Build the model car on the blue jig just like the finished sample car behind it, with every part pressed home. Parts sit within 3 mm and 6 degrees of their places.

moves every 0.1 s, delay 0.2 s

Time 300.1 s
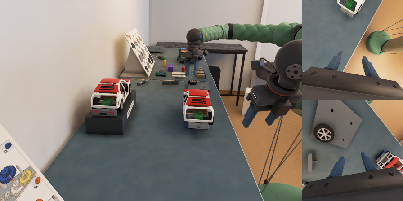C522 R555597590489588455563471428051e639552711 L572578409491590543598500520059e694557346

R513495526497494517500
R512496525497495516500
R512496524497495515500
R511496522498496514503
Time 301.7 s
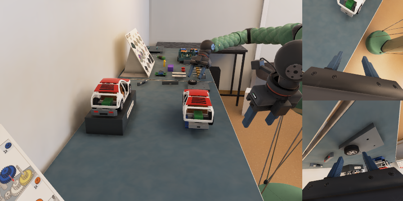C522 R562607610459571442581500441058e679562725 L572578409491590543598500520059e694556346

R499501498
R497504496
R497505495501500501500
R497505495
R498504495
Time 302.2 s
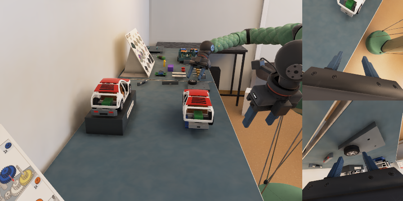C522 R561608609459571443581500441058e678563725 L572578409491590543598500520059e694556346

R499504497
R500502499
hold
hold
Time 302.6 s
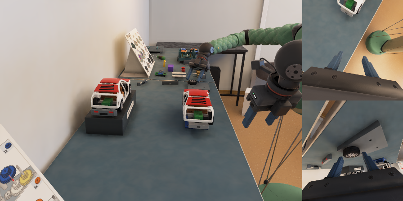C522 R560610607458571443581501441058e675564724 L572578409491590543598500520059e694556346

R500499500500500500460
R500500499500500500460
R501500500500500500460
R501499500500500500460
R501499501500500500490
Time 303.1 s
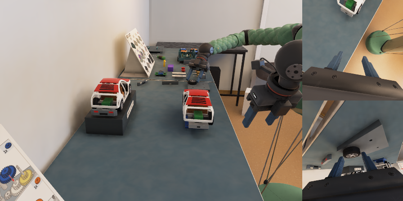C522 R560611607458571443581501441050e674564724 L572578409491590543598500520059e694556346

R501499501500500500490
R501499501499500500490
R501499500
hold
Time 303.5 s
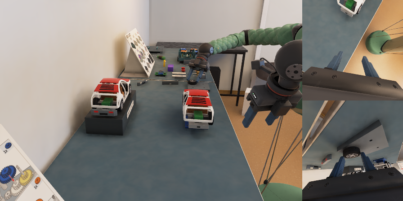C522 R560611607458571443581501441049e675564724 L572578409491590543598500520059e694556346

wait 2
R501495500
R501491500
R501488501e497493500
R501487500
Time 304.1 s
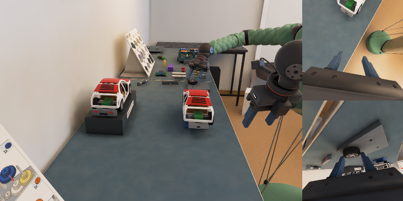C522 R559610607458571443581500441049e675564724 L572578409491590543598500520059e694556346

R501487500
R500486499
R499482497
R497478494
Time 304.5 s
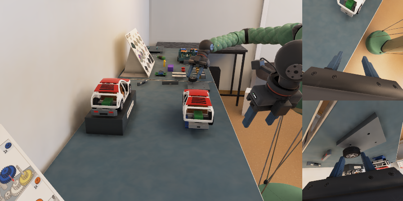C522 R559605607458571443581500441049e674562724 L572578409491590543598500520059e694556346

R495476492501500499500
R494479490501501496500
R493486487501502493500
R493493484501503490500e466493490
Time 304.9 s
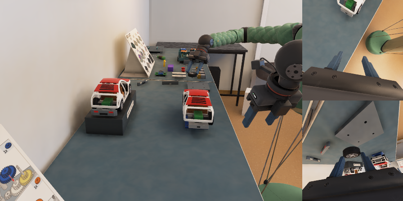C522 R558597604459571443581500441049e670559723 L572578409491590543598500520059e694556346

R492498481501504487500
R492500479502504484500
R491500477502505483500
R491499476502505483500
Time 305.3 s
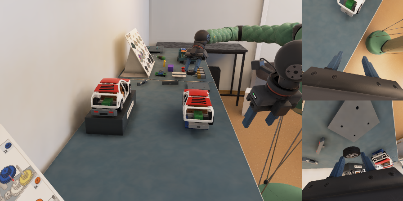C522 R554594597467577446578489438049e657557720 L572578409491590543598500520059e694556346

R491499476502505483500e456492478
R491499476502505483500
R491499476502506483500
R491500477503506483500
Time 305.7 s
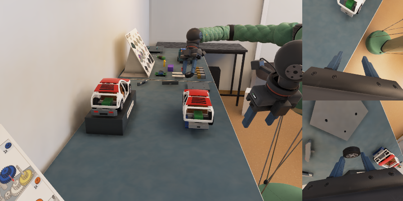C522 R550594587485585450568472432049e639554711 L572578409491590543598500520059e694556346

R490499477505506484500
R490499477505506484500
R490498477505506484500e461490468
R491497477505505484500 Le495502499
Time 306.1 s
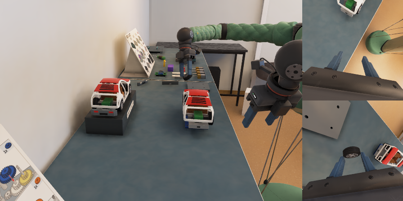C522 R545595576503589455553460425049e622551700 L572578409491590543598500520059e694555346

R491498477505505484500
R491497476505506484500
R492501477506506484500
R491497477506506484500
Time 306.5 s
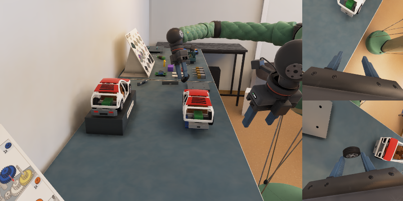C522 R540594566521589461536455418049e607545687 L572577409491590543598500520059e694556346

R490497477507505485500
R490498477508505485500
R490497477509505485500
R491497478509505485500
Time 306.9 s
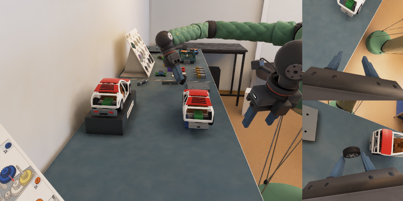C522 R536594556540585466518457412049e595544672 L572578409491590543598500520059e694556346

R491497477508505485500
R491498476508505486500
R491498472507504488500
R492498468506503490500
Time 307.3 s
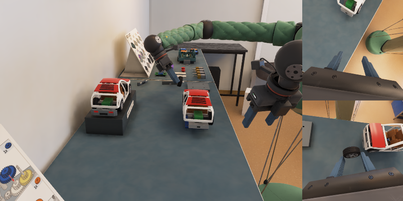C522 R531593545556578473502467406049e584543655 L572578409491590543598500520059e694556346

R494500467504502493500
R496501464503502495500
R497501461
R497502459
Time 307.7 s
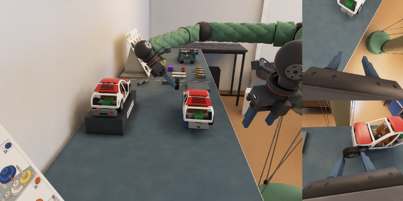C522 R527593532567571477493476403049e577544637 L572578409491590543598500520059e694556346

R497502457500500500500
R497502455
R497503455
R497503456
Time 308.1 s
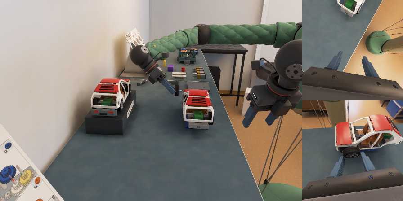C522 R525595514569569478491478403049e572546621 L572578409491590543598500520059e694556346

R497503456
R498503458
R499503464
R499503471
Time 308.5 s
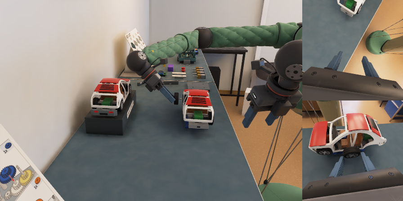C522 R523597494569569478491478403049e570548601 L572578409491590543598500520059e694556346

R500506478502501500500
R501509484503501500500
R501512487503500500500
R502512489503500500500
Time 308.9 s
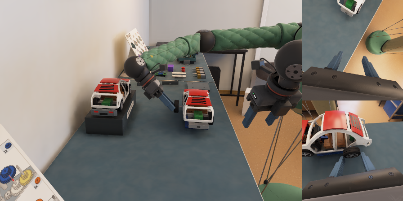C522 R522599481569569478491479403049e570549587 L572578409491590543598500520059e694556346

R503511491503500500500
R504507494503500500500
R505503498504500500500
R506500500504500500500
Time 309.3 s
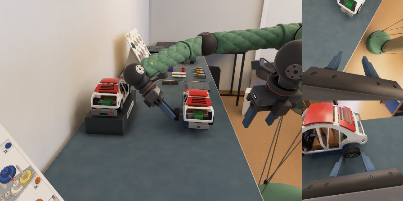C522 R523605475569570482490484402049e570552579 L572578409491590543598500520059e694556346

R506499500503500500500
R506499500503500500500
R506499500503500500500
R506499500503500499500
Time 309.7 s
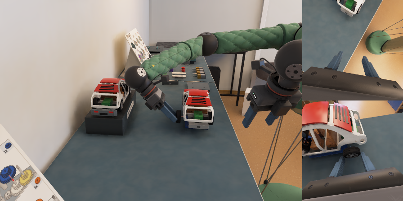C522 R524606475569571485490489401049e571551577 L572578409491590543598500520059e694556346

hold
hold
hold
R502499501
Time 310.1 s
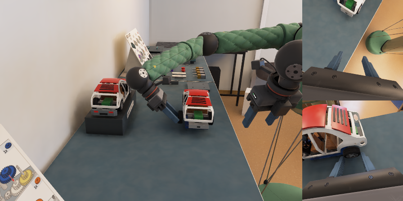C522 R526607474570570488490493401049e571551576 L572578409491590543598500520059e694556346

R503498501501500500500
hold
hold
hold
R502498501
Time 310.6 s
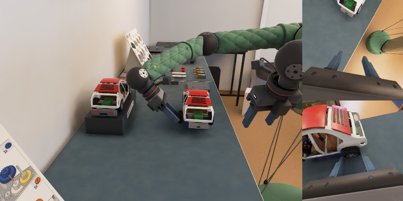C522 R526606474570570489490494401049e571551576 L572578409491590543598500520059e694556346

R503498501501499500500
hold
hold
R502499502
R502499502501500500500
